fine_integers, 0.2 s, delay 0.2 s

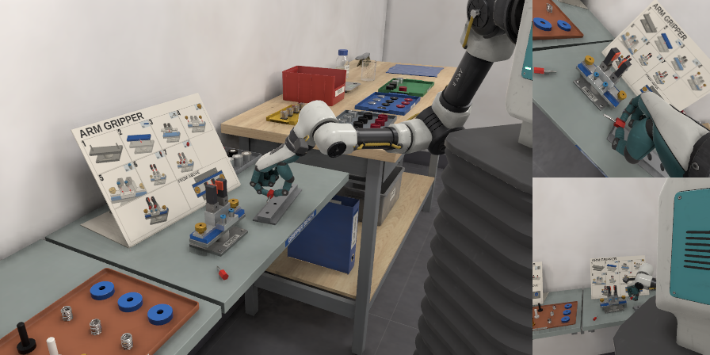R 391 -401 90, 1 0 -100, 87 -50 1, 3, tips 18 33 107, 18 58 108, 6 44 70, -10 40 62, -21 40 57. Base. Camera 664 571 591, -24 -88 -41, -96 26 -1
39094,-40061,9024,27153,15735,79,303,1785,3297,10658,1826,5817,10810,649,4384,7022,-956,4044,6231,-2124,3971,5651,0,0,0

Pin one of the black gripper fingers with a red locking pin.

39175,-40064,8973,27163,15738,71,77,1782,3435,10574,1860,5503,10647,644,4404,7013,-965,4060,6195,-2065,3977,5581,8401,9155,-1617
